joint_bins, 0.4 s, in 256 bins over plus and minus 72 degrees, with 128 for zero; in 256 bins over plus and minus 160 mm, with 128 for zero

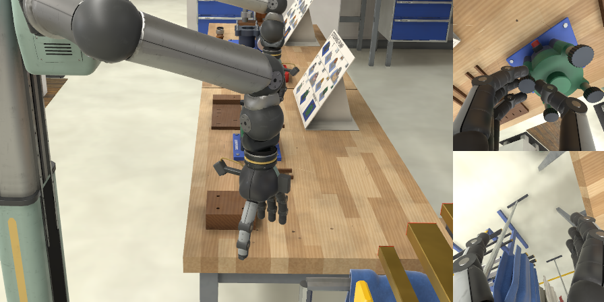R joints 104 66 -124 103 -67 2 61, 477 -413 191, 1 3 -100, 43 90 3, 122, tips 0 -71 144, 23 69 147, 0 69 147, -23 69 147. L joints 71 57 -82 74 -80 -8 159, 548 446 151, -1 0 -100, -60 -80 0, 21, tips 0 18 144, 23 -9 143, 0 -21 147, -23 -8 143. Torso joints 919. Base. Camera 416 -1407 806, 0 91 -41, 100 1 1

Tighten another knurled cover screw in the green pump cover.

128 128 128 128 128 128 128 248 128 128 128 128 128 128 128 128 128 128 128 128 133 129 119 130 132 131 69 12 128 133 132 128 126 130 128 128 129 128 126 130 128 128 128 128
